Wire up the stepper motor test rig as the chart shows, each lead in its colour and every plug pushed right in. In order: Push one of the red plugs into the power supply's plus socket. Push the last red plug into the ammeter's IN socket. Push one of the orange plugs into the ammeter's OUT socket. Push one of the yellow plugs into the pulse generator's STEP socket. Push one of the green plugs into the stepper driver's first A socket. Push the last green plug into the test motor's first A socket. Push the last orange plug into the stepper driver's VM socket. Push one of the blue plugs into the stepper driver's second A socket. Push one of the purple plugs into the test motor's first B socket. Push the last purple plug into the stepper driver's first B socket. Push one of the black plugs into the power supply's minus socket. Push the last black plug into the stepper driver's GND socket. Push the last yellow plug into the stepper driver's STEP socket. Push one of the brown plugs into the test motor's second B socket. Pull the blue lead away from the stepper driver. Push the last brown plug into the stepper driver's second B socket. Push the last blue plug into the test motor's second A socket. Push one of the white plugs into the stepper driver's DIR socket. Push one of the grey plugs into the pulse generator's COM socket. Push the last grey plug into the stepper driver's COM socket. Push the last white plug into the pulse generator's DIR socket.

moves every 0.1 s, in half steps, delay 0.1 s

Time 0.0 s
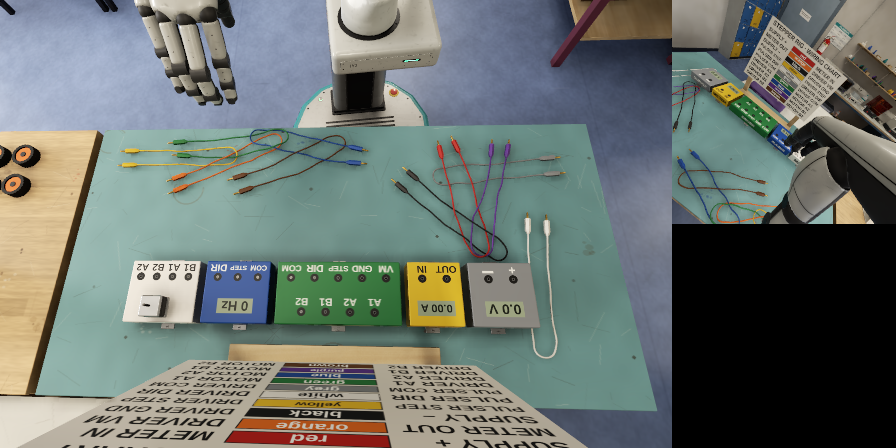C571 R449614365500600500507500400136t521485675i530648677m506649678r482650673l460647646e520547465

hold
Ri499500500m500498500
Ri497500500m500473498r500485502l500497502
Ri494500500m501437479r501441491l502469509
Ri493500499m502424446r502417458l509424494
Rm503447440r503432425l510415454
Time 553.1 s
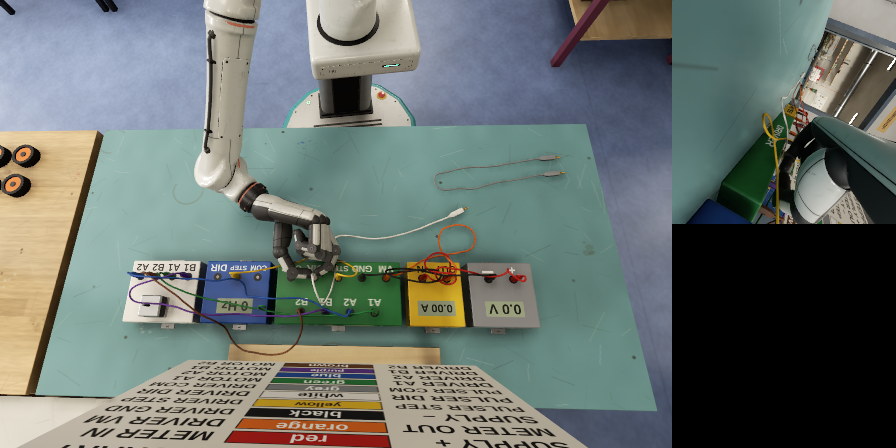C571 R482677279521526406597503523000t524555655i527578657m509564589r486561580l469559573e469580395

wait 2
R502508502t505517491i503483490l500501499
R502506502t504512493i502487492r499501499
R502502502t505509495i502490494
R502500502t504508496i501492495
R502498502t503506497i501493496
R502496502i501494497
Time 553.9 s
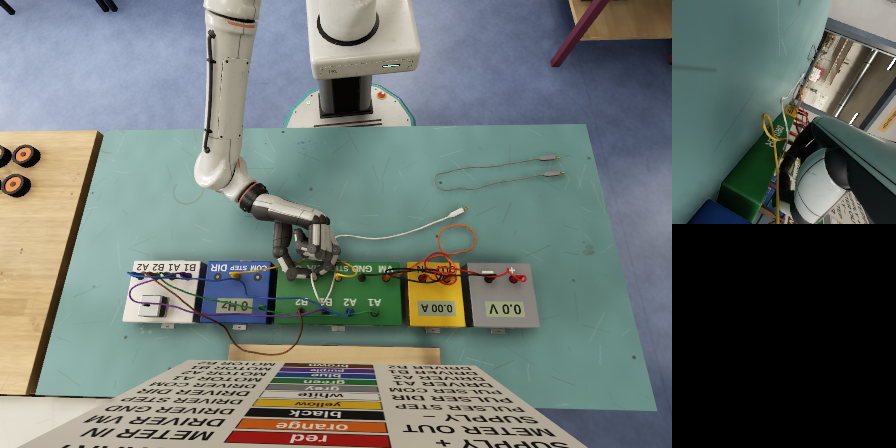C571 R482677279521527406597503523000t524554655i526578657m509564589r485561579l468560572e469580396

R502494502t503505498i501495498
R500492502t501503499i500497499m500499501r500500501l501499501
Rt500502499i500498499m500499503r500499503l501498503
Rm500499505r500498504l501498504
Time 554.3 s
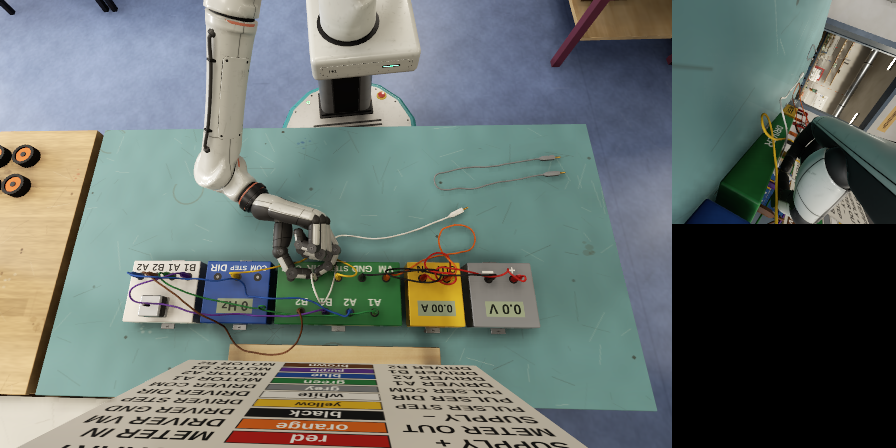C571 R482677279522527406597503523000t526553655i526578657m509564589r485561580l469559572e469580396

Rm500499505r500498504l501499504
Rm500499504
Rm500500501
R502498500t500501500i500499500m500501499r500500499l500500499
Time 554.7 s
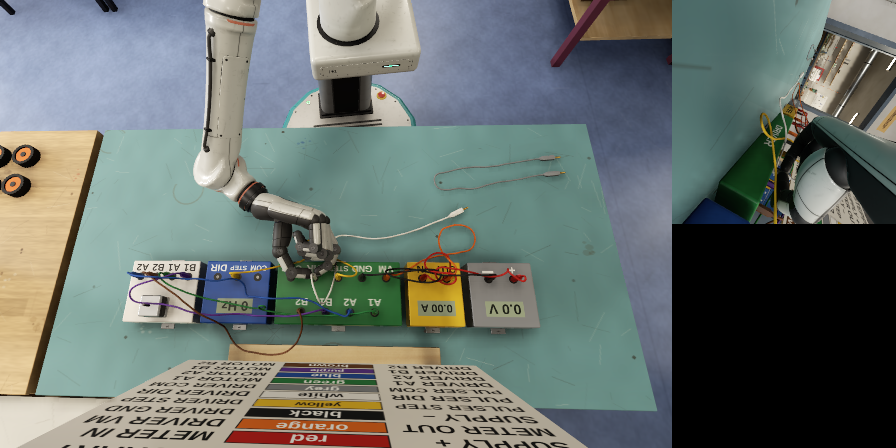C571 R482676279522527406597503523000t526553655i526578657m509562595r485559585l469558577e469580396

Rt500499500i500501500m500501498r500501498
Rt500498500
Rt500497500i500502500
Rt500497500i500503500
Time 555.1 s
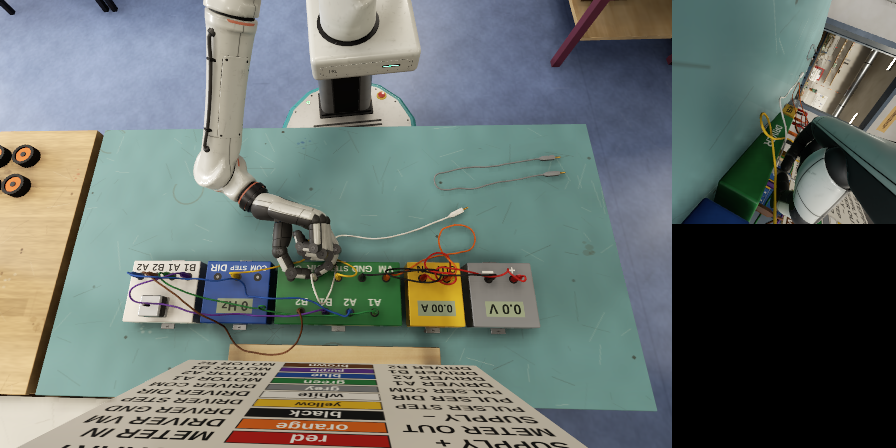C571 R482676279522527406597503523000t526551655i526579657m509563593r486560583l469558576e469580396

Rt500497500i499504500
Rt499499500m500500503r500499502l500499502
Rm500499507r500498506l500500504
Rm500499507r500498507l500501504
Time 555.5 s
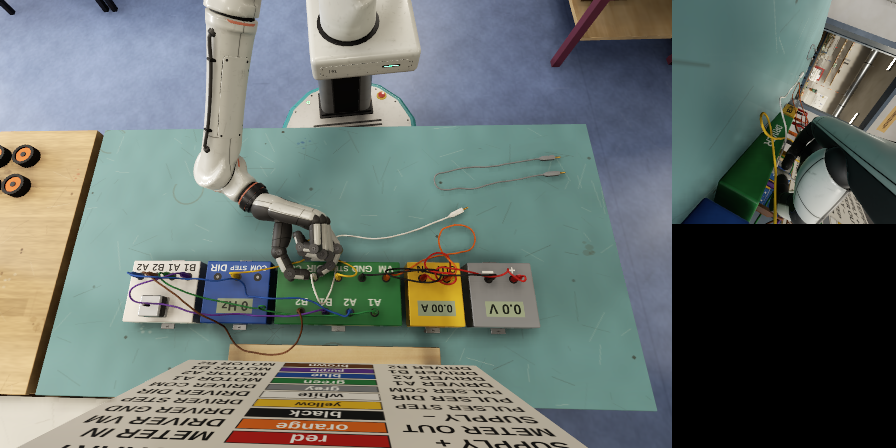C571 R482676279522527406597503523003t525549655i525584657m509563596r486558586l468557578e469580396

Rm499499507r500499507l501501504
R500496502r500500503l501500502
R500494502m500500503r500500503l500500502
R502488502m500501503l500499502
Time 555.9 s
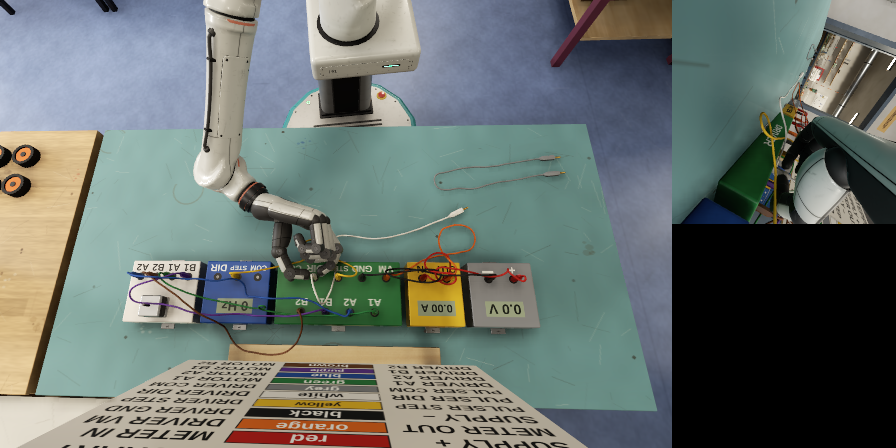C571 R482676279522527406597503523002t525549655i525584657m509561603r486557592l469558581e469579396

R502486500
R500488500l501499501
R500490502m500500501l501499501
R499492504
